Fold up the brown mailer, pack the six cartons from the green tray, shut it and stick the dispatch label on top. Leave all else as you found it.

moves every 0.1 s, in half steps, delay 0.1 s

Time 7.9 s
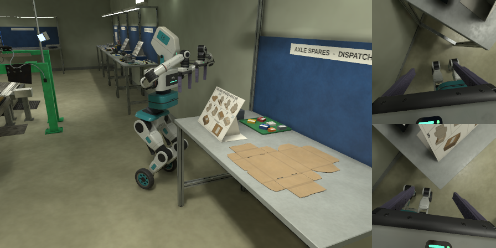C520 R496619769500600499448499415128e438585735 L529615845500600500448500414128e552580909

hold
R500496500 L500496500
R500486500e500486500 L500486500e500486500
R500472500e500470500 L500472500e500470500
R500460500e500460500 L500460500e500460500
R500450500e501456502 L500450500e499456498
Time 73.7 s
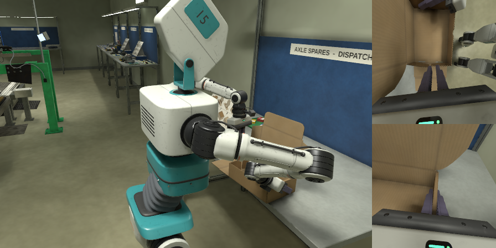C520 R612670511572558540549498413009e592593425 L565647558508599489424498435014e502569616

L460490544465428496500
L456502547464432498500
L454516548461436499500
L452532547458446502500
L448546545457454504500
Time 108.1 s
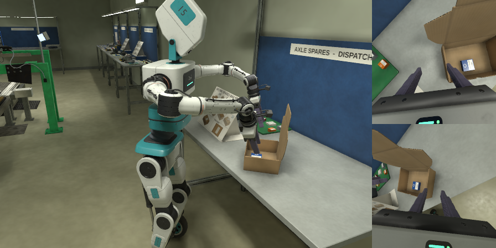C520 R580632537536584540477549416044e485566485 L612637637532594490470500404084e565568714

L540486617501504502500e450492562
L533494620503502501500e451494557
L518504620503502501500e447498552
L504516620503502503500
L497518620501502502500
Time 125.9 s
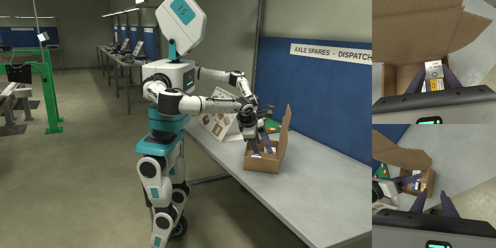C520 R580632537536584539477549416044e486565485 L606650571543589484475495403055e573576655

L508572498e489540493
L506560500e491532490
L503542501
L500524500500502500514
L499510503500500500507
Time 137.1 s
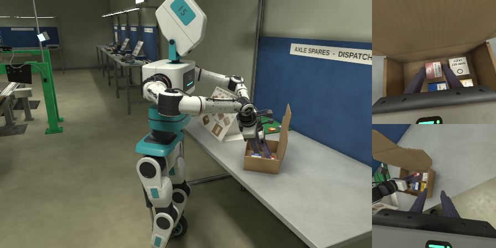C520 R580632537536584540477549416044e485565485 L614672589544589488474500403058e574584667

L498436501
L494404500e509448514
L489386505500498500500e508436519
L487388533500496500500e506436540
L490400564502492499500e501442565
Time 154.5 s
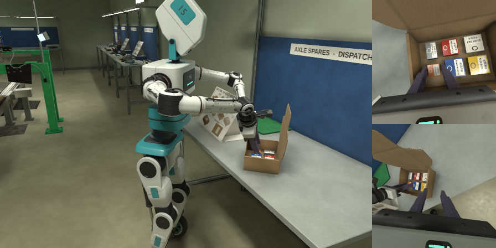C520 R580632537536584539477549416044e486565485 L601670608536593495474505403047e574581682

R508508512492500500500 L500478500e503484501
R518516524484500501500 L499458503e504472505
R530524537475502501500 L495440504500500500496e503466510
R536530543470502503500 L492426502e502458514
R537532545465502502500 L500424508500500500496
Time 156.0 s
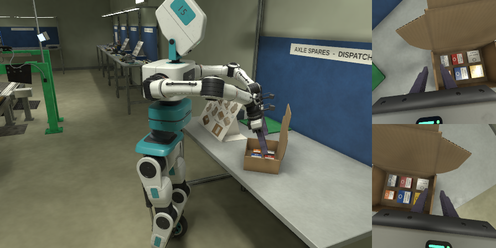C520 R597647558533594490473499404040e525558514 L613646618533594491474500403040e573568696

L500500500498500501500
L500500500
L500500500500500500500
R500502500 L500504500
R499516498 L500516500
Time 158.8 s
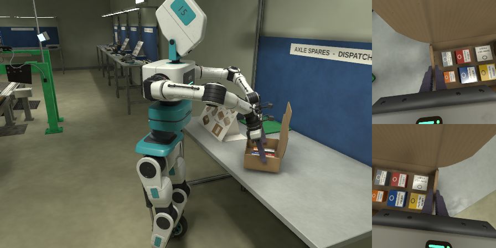C520 R597660558533594490473499404008e527565516 L612659618533594492475500403009e573574694

L501488497
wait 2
R501496502
B500500499
B499500494
B498500485
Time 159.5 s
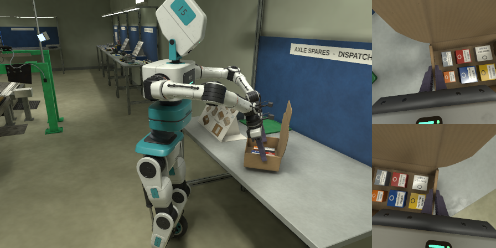C520 R597658558533594490473499404008e526564515 L613657618533594492475500403009e573573694

B496500473
R500496500 B494500462
L498496494 B493500452
R498496501 B492501444
L500496496 B491501437
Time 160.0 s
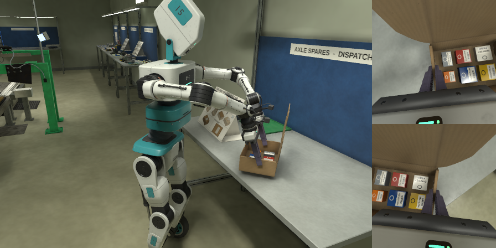C520 R586658544531594486462499407008e511564510 L609657602532594488464500407009e579573682

R499496503 B489501431
R498496501 B489500427
L498494497 B489500424
B489501423
B489501424
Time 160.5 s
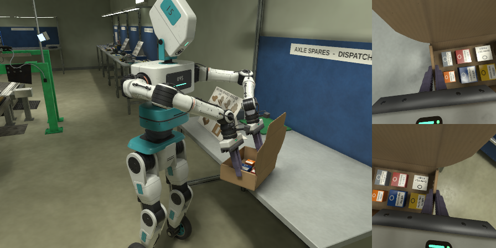C520 R556657517526594478439499421008e475564505 L594657567528594480440500420009e586573653

B489501426
B490501430
B490501436
B491500443
R504498505 B493500452
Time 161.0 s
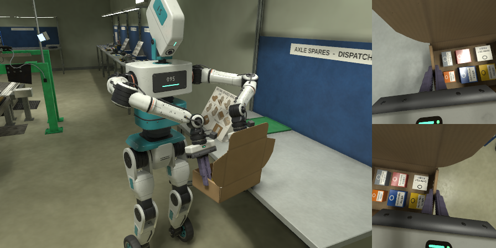C520 R519658500520594472419499441008e437564510 L569657537521594473420501440009e585573622

L500498500 B495500461
L502498501 B496500471
B497500482
R503496504 L499498502 B500500493
R504496504 L501498503 B506500499
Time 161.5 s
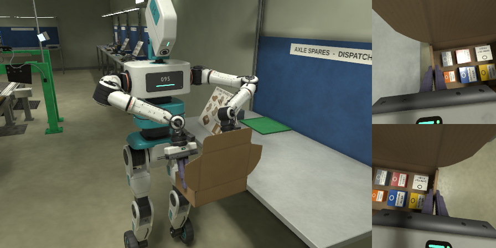C520 R500658495516594469412499452008e420564516 L554657526517594470413501451009e582573607

R505498503 B517500501
B530500500
B541500500
B550500500
B557500500
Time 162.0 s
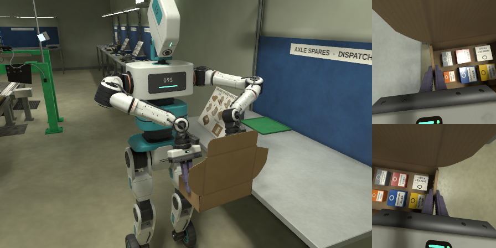C520 R505657485516594469412499452008e426564506 L560657515517594470413500451009e587573597

B561500500
B563500500
B562500500
B559500500
B554500500
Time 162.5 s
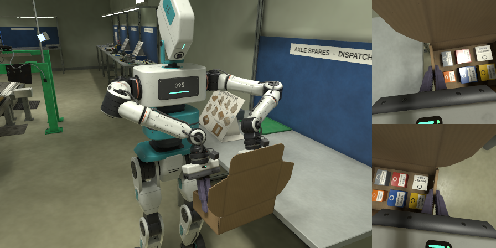C520 R521658455515594469412499452008e441564476 L575657485517594470413500451009e602573567

B547500500
B538500500
B526500500
B514500500
B504500501
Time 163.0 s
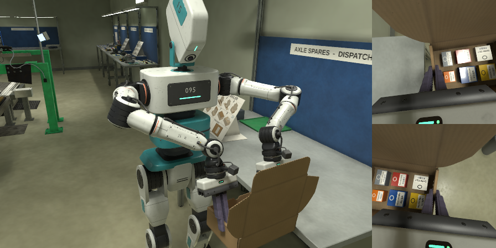C520 R532658433515594470412499452008e452564454 L586658464517594471413500451009e613573546

B499500507
B497500517
L498498499 B498500528
R504498502 L500498500 B498500537
B497500545
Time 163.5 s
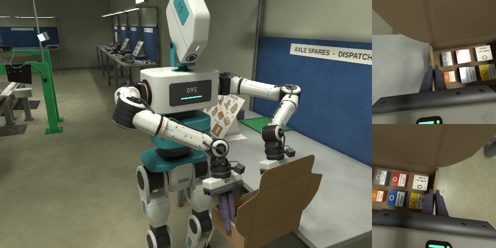C520 R538657436517594470415499448008e457564453 L591657469519594471415500447009e614573551

R502498504 L499498502 B496500552
B495500559
R502496504500498500500 B495499566
B494499571
L497496500 B494500574
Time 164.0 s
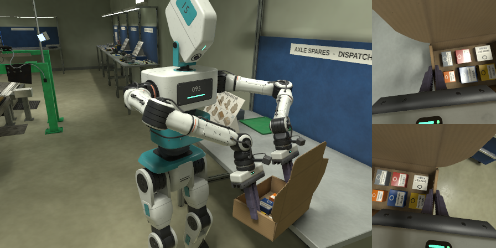C520 R564658451523594474428499431008e482564451 L608657495524594476429500430009e614573581

B494500577
R501498504 B493499579
B493499579
B493500578
B494500577
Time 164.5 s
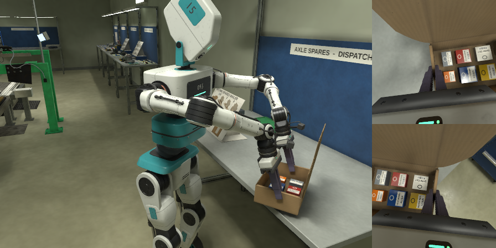C520 R593657482529594482451499413008e514564458 L623657537530594484453500412009e602573620

L499498498 B494499574
B494499569
B495500563
R498498501 B496500557
L499496496 B496500550
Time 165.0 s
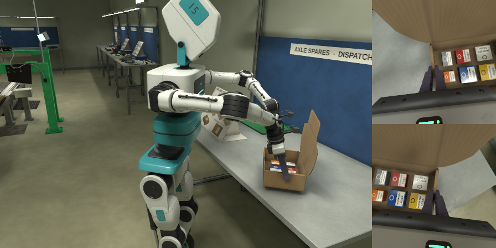C520 R611657517533594491477498403008e542564472 L624657578533594493478500402009e582573653

R498498498 L499496494 B496500542
B497500533
B498500523
R500498500 B499500514
R500498498502500500500 L499498494
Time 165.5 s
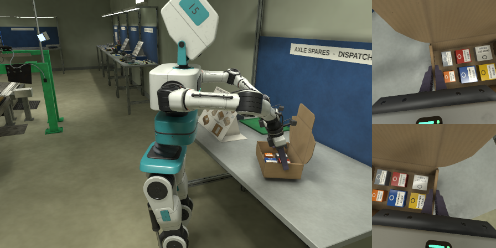C520 R616657537534594496492499400008e554564482 L620657599534594498493500400009e567573667

L499496494
hold
hold
hold
R492504481 L492504481
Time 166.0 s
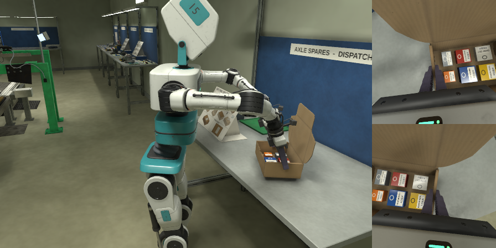C520 R616658538534594497492499400008e555564483 L620657600534594498494500400009e567573667

R484510460 L484508462
R483512452500498500500 L481510454
R487510455 L481508456
R489508457498498500500 L481510458498498500500
R489508459 L484510460
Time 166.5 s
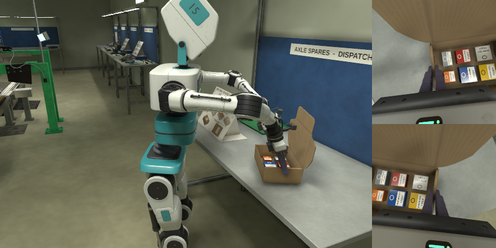C520 R613660529534594498493500400008e551565474 L617660591534594498495500400009e569576661

R493510473e490500485 L489510475
R497512490500500500532e500498500 L497512490500502500531
Re502498504
R500504500
hold
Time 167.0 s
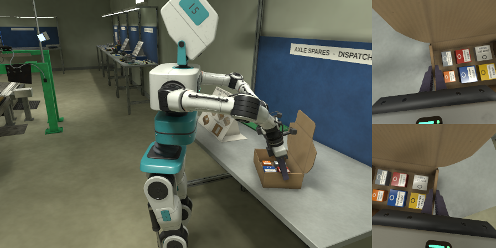C520 R612662523535594497494499400008e549565471 L615662585534594498495500400009e571578656

hold
hold
R500496500500500500504 L498498500500500500505
R500478500 L500480500
R500456498 L500456502e501468508
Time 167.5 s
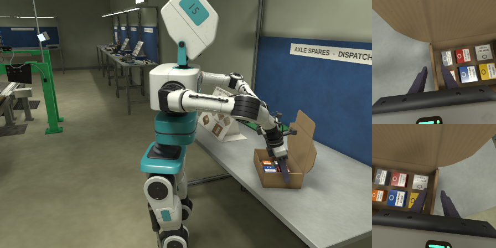C520 R612663523534594497494499400044e549565471 L614663585534594498495500400045e571578656

R498434496 L498432504
R493422491502500500500 L497422510498500500500
R485432475514500502500 L491432525486500503500
R479446458529500505500 L484448542473500507500
R476456444537498506500 L484456556465502510500
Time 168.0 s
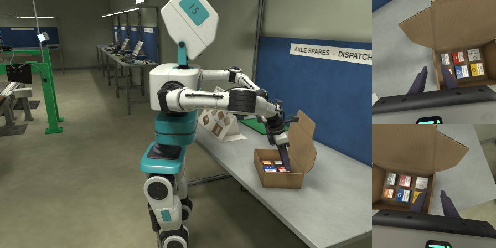C520 R610646520534594502494504400044e542558464 L613646588534594494495495400045e569570664

R473462439539498506500e407512424 L483460566461502512500
R471464437539498506500 L483462568461502512500
R473462439539498506500 L483464566463502510500
R478468448533498505500 L486470554469502507500
R484476462525498503500 L490478537477502507500e448498540
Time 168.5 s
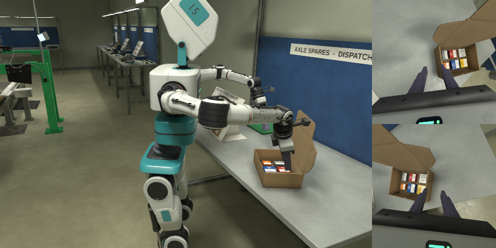C520 R603635504529589536495539408044e518562444 L609634606525588460495460408045e547571693

R492488481512498503500 L496490521487502505500
R497498494 L499498506496500502500
L500502500
hold
R502498500500498500500 L502500500500502500500
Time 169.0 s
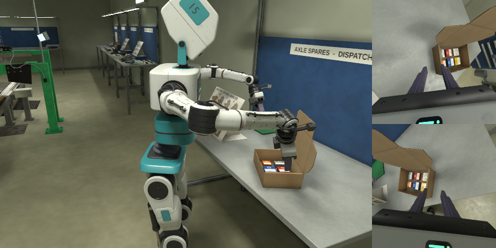C520 R600631499527584546495549413044e512564441 L607631611522584450496450414045e540571698

R510496503499490494500 L510496497501512494500
R521496506497480488500 L519494494503522488500
R529494507494470483500 L529492491504532479500
R535492508494462479500 L535488488503542474500
R539490510495460476500 L539486488503546474500
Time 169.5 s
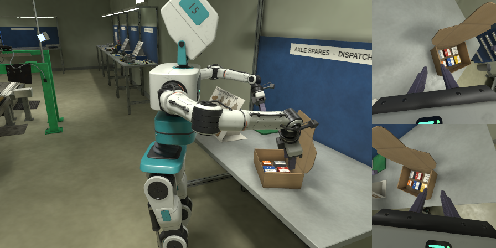C520 R604630500527583548512547412044e516565443 L611630610521583448478453415045e543572696

R539490510495458476500 L539488488505546473500
R537490506493458477500 L539486486505546471500
R537488506493460475500 L537486486503546472500
R539486506493460475500 L539486488503546472500e529500473
R537488508493458477500e539504528 L539486488505546471500
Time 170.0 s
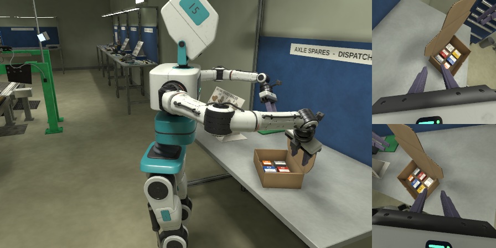C520 R615627502525580555555535424044e525567448 L622626606518580442432467434045e550574690

R537490508493458477500e539502530 L537488488505544471500
R535490508493458475500e542502532 L533494486503544474500
R531494509493460475500 L530504481504536477500
R529498511493462477500 L529518475502526484500
R528510517494472485500 L523534467501514492500
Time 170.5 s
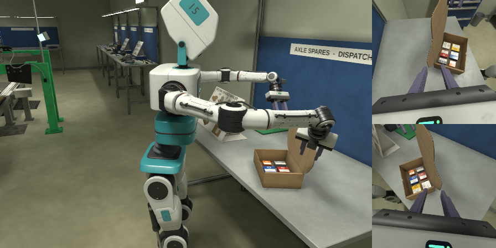C520 R625624504521578559586515451044e537569457 L631625602512578438406489467045e558575681

R529520525497484490500 L512544462
R523534530 L506542467
R516542533500498498500 L503530475500498498460
R509536529 L492514485500496498460
R504526522500502500460 L483502494502494500460
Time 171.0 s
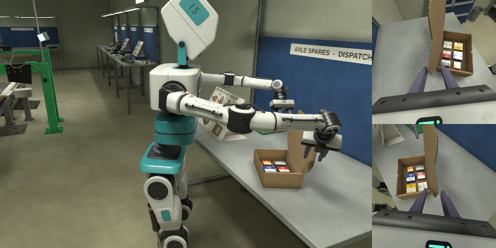C520 R631631511518578560593506465044e545573466 L635634594511578438404493473045e563580673

R496512515500504500460 L484498498502488498462
R485504510500506500460 L485498496502480498500
R484500504498512498500e470486465 L484500498502466496500
R488498503498520496500 L479500494501458494500
R485498506498532496470 L477500492501456492500e481474528
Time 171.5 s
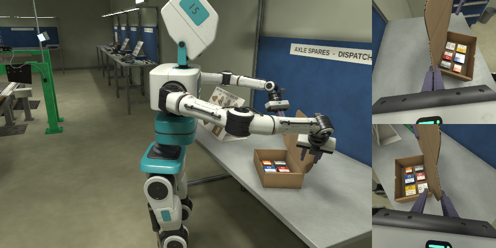C520 R630635515520578559592506461041e542574462 L631635592521578441408495461002e558578680

R479498510499542494500 L477500492501454492500e488482517
R479500508499546492500 L479502490499456490500e496496504
R479500508501546492500 L481502488499456490500e504510496
R481502510503544492500 L483504488497458490500e512522481
R483502512503540494500e485494490 L485504488497460490500
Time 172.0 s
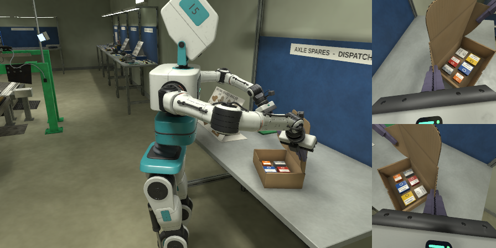C520 R625635517548576544570497428002e529567451 L624635589553574459437503423002e556576684

R483504514503540494500e491528491 L487506487495460489500
R481506514505542493500 L487508487495460487500
R481508514505542493500 L489510487494458485500
R484508516505542491500 L491510487492458483500
R486508518507542489500 L491512487490460481500
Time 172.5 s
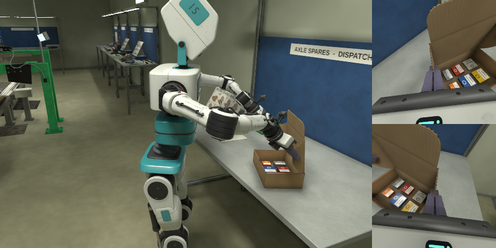C520 R620636521570568521535494406002e527572449 L620636586573566482473504404002e562586673

R486510518509540489500 L489514487489460477500e516550428
R486510518509538487500 L487518489489464471500
R488512517511538487500 L483524490488472465500
R488518515510534483500 L481532494492484461500
R485522514510526477500 L478540498497494456500
